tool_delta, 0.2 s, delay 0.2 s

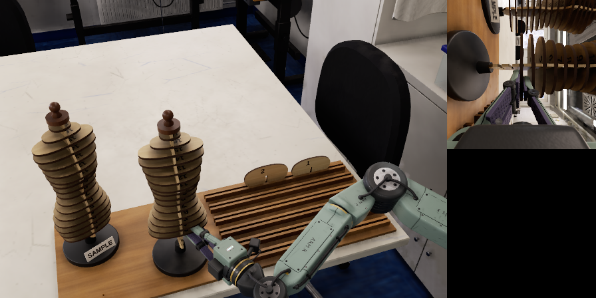R -69 832 740, -67 0 74, 0 -100 0, 4. Base. Camera 950, 0 62 78, 100 0 0

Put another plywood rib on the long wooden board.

R514501463500500500496 B500500500
